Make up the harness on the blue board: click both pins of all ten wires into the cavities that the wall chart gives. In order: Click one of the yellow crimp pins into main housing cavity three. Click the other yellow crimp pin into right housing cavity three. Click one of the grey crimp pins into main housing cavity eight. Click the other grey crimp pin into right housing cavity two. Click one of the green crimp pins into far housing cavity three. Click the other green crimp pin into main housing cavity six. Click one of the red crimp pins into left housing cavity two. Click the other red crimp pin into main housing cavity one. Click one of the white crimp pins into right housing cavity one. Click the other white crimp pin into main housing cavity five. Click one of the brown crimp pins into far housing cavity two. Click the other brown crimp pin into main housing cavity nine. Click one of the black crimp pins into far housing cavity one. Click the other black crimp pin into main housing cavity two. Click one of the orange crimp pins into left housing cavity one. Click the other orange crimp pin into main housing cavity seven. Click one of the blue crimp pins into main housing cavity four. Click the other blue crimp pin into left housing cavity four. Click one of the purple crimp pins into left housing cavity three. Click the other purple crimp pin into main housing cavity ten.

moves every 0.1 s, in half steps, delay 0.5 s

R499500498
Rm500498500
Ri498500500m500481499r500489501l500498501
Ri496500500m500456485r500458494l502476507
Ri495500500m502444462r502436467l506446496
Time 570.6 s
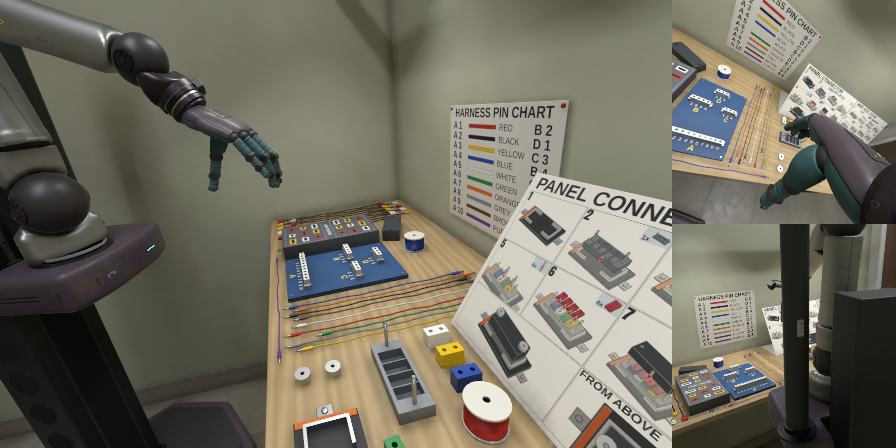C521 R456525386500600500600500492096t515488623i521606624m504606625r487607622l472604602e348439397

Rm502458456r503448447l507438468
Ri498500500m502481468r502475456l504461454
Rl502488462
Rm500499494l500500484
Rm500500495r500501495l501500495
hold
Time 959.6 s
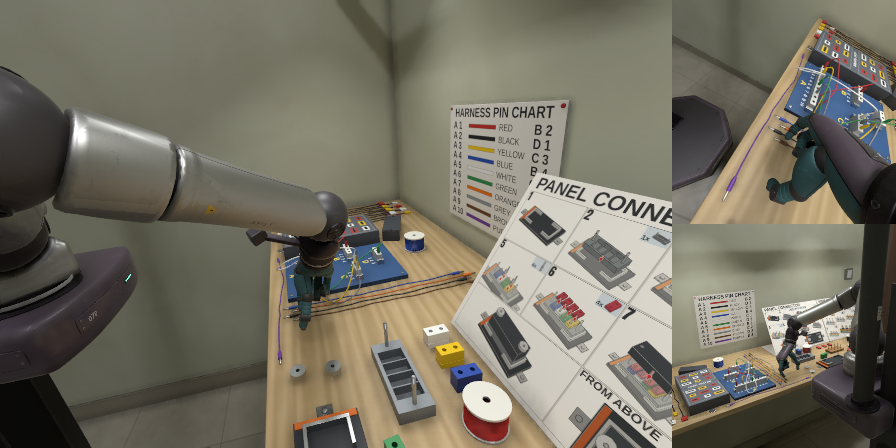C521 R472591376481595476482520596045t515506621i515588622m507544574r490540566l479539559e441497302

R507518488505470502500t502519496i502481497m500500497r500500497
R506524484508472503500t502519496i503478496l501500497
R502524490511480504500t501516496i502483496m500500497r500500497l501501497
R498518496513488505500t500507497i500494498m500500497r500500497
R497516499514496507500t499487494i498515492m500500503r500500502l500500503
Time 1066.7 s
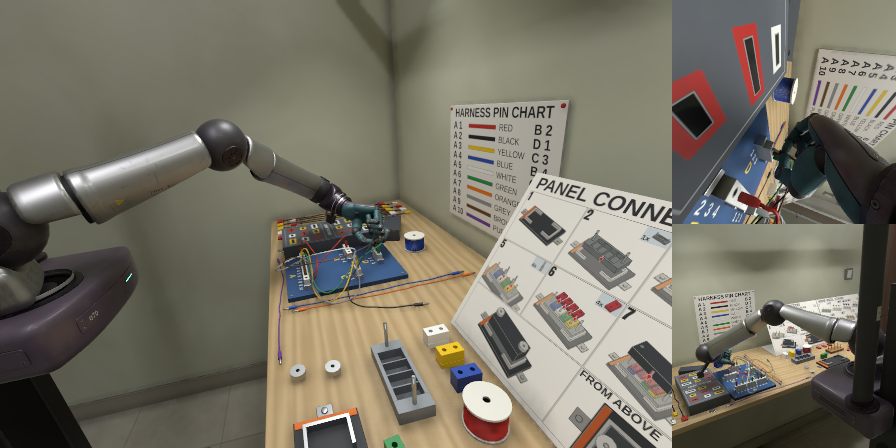C521 R516586436515557419598500518000t518539606i519555607m507545563r489543555l478542550e442510405

R494506501
R496506500
R496506502
R495506503
R493506503
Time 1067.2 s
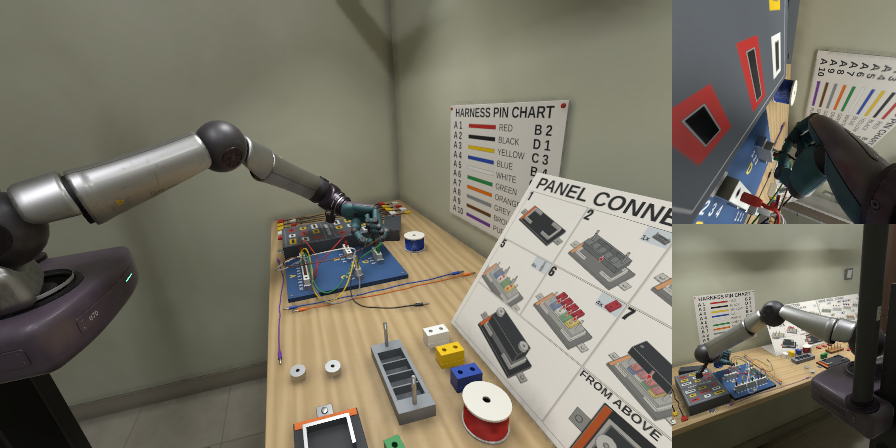C521 R516586437515557420598499518000t518539606i519556607m507545563r489543555l478542550e441510405

R493508503
R492508502
hold
R492508502
hold
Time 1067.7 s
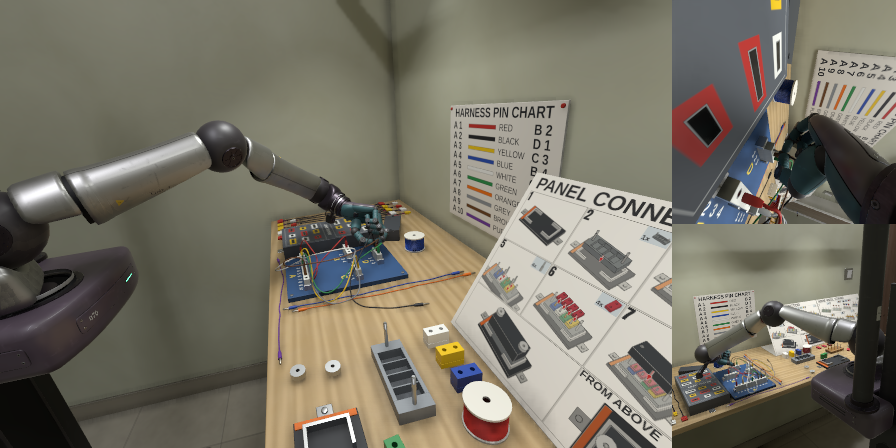C521 R516587437515557420598499518000t518539606i519556607m507545563r489543555l478542550e441510405

R495508503
hold
hold
hold
R496504502
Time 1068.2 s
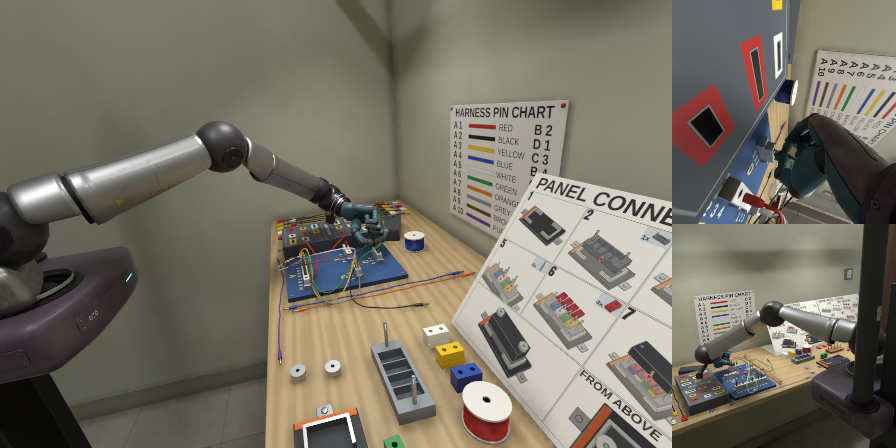C521 R516587437515557420598499518000t518539606i519556607m507545563r489543555l478542550e441510406

R499502503
R497502504
hold
R497504504
R498504501
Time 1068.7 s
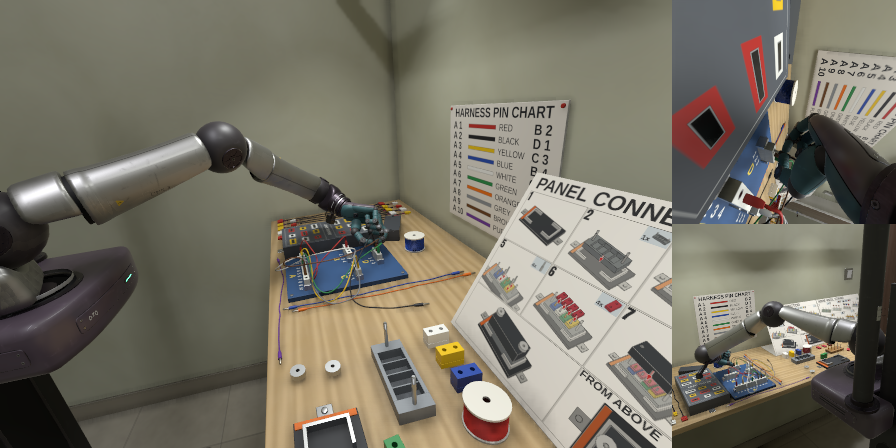C521 R516587437515558420598499518000t518539606i519556607m507545563r489543555l478542550e441511406

R500504500
R499506498
hold
R496504502500500500500
hold
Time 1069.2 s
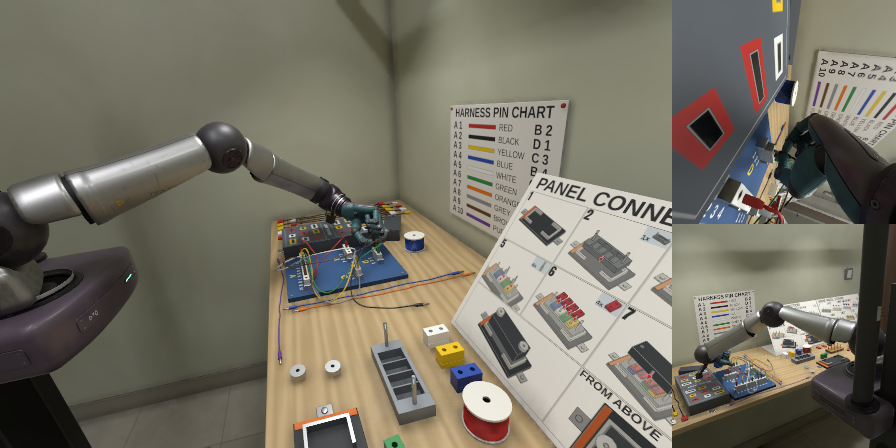C521 R516587437515557420598500518000t518539606i519556607m507545563r489543555l478542550e441511406

R495504503
hold
R496506500
hold
hold
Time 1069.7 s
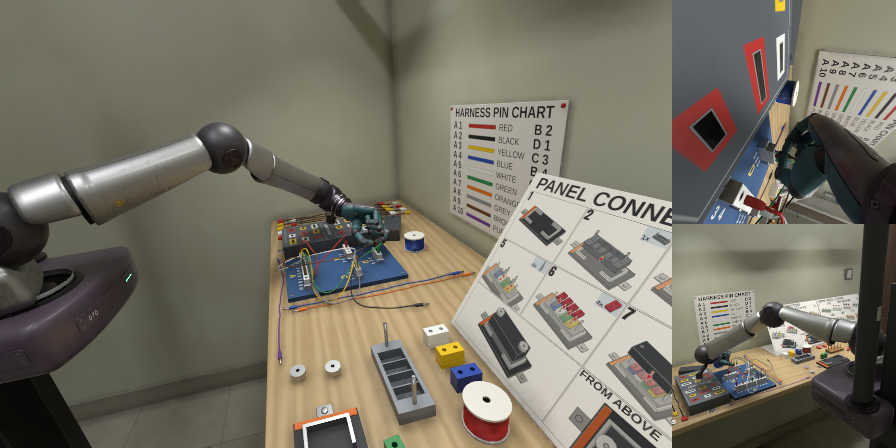C521 R516587437515558420598500518000t518539606i519556607m507545563r489543555l478542550e441511406

R497504504t502516490
hold
hold
R498504501
hold
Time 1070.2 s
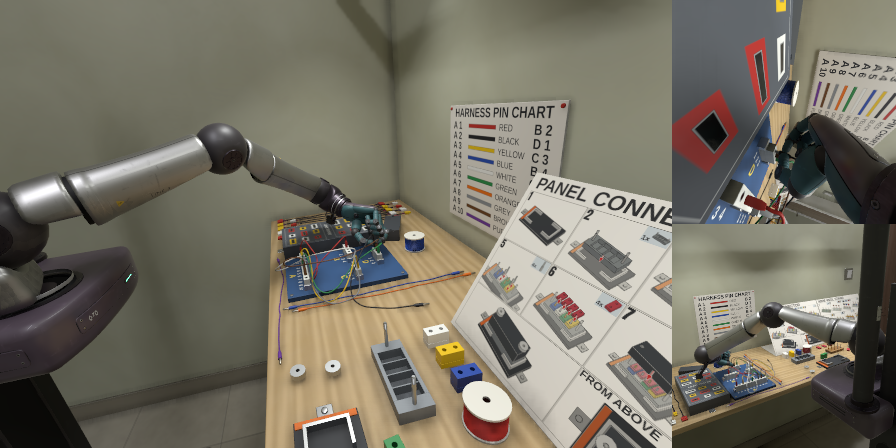C521 R516587437515557419598500518000t518539606i519556607m507545563r489543555l478542550e441511406

hold
R496504502
hold
hold
R497500499t502509495i502491494
